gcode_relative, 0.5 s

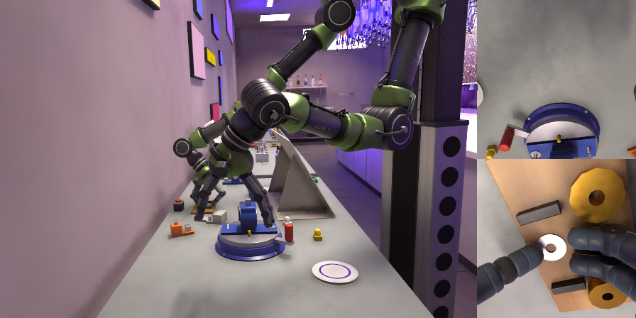R 563 -279 8, -6 3 -100, 86 -50 -6, 18, tips 0 -18 130, 12 16 131, -12 17 131. L 600 320 173, 0 0 -100, 86 -50 0, 126, tips 0 75 145, 12 -74 147, -12 -74 147. Base. Camera 743 989 415, -23 -96 -18, -97 24 -4

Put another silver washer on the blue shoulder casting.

T1 G91 G1 X0.7 Y-0.5 Z0.8 A0.0 B0.0 C0.0 S0.0
T1 M100 (thumb) 0.0 2.7 -1.5
T1 M100 (index) 0.0 -1.9 -1.6
T1 M100 (middle) 0.0 -2.1 -1.6
